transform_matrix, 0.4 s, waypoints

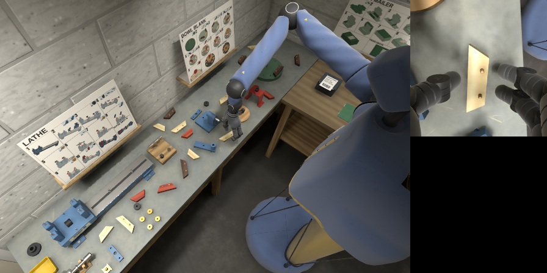R 597 31 897, 0 -1 -100, -98 18 0, 47, tips 0 -35 176, 15 34 178, -15 34 178. Base. Camera 141 698 2106, 38 -38 -84, -71 -70 0
matrix: -0.176 -0.984 0.000 0.597 -0.984 0.176 -0.006 0.031 0.006 -0.001 -1.000 0.897; gripper: 0.047; thumb: 0.000 -0.035 0.176; index: 0.015 0.034 0.178; middle: -0.015 0.034 0.178
base: 0.000 0.000 0.000

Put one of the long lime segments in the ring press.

matrix: -0.172 -0.985 0.003 0.597 -0.985 0.172 0.006 0.031 -0.007 -0.002 -1.000 0.874; gripper: 0.048; thumb: 0.000 -0.037 0.177; index: 0.015 0.035 0.178
